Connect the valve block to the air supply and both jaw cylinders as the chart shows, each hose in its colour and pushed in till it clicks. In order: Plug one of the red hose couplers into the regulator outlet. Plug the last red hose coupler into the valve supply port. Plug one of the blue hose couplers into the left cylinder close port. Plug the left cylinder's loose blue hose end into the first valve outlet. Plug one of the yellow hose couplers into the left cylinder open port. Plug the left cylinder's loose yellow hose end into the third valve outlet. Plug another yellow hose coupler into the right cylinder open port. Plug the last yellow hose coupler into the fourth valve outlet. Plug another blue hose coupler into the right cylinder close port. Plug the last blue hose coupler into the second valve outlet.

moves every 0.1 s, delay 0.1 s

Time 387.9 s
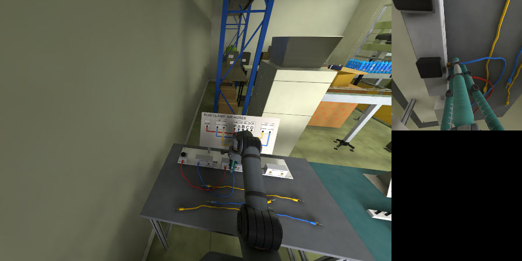C535 R568701408499600497555498416018e560600360

R501500500
R500499498
hold
hold
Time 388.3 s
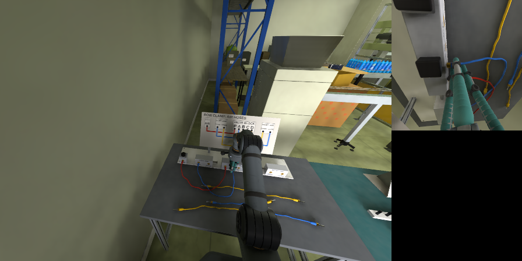C535 R568701407500600500555500417018e559596357

R500499499
hold
R500499499501500500500
hold
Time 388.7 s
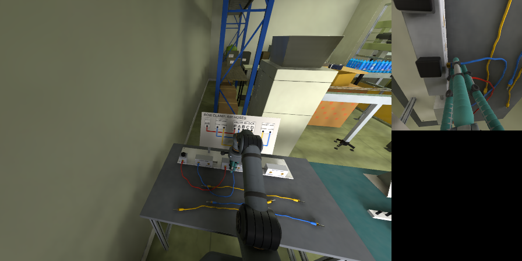C535 R568701407500600500555500417018e559596357

hold
R500499499499500500515
R500499499499500500512
hold
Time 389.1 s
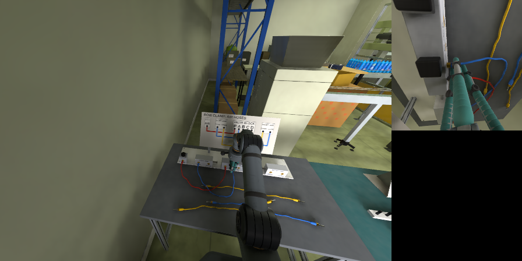C535 R567701407500600500555500417021e559596357

hold
R502498498
R502494497
R501485496500500500515
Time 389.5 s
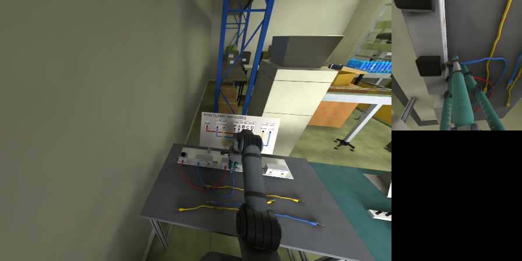C535 R567701407500600500555500417029e559596357

R500472496
R495467493499495500500
R485472488499487499500
R475481484499479499500
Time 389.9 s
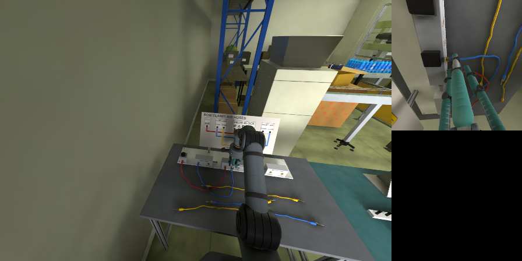C535 R567691405500600500558500418044e558588355

R468491481499473500500
R467499480499470500500
R467501480499469500500
R466502480499469500500
